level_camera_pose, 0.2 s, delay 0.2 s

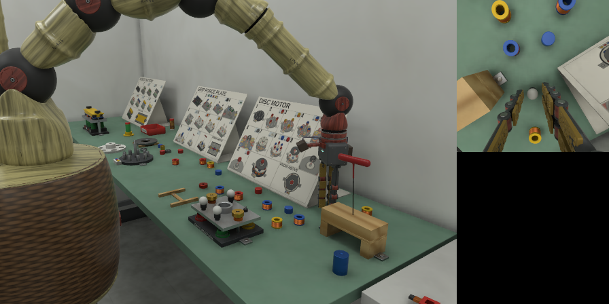R 266 412 905, 0 100 0, -4 0 100, 36. Base. Camera 449, 0 28 96, 100 1 0
R567603476500600500496500600036 B500500500

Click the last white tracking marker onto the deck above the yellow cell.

R566604476500600500496500600000
